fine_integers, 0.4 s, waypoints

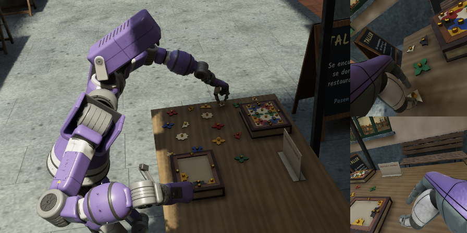R 336 -346 212, -5 71 -70, 100 6 0, 15, tips 15 26 124, 15 68 125, 6 44 74, -10 40 66. L 508 566 34, 0 0 -100, -88 -48 0, 12, tips 15 -28 124, 15 -66 126, 7 -44 75, -10 -40 66. Base. Camera 438 -1413 1135, -8 85 -51, 100 4 -9
33557,-34631,21207,-16926,-18063,-7043,1480,1508,2589,12436,1547,6771,12539,646,4367,7414,-996,4021,6573,50804,56591,3407,26976,-16016,-20,1242,1462,-2770,12410,1521,-6640,12555,658,-4384,7476,-981,-4010,6572,0,0,0

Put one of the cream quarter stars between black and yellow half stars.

33529,-34639,21215,-16924,-18062,-7045,1517,1475,2578,12436,1530,6814,12534,642,4376,7433,-995,4031,6544,50819,56653,2112,26998,-16084,15,1185,1477,-2766,12407,1509,-6626,12480,654,-4377,7478,-982,-4003,6571,-27,-17,0
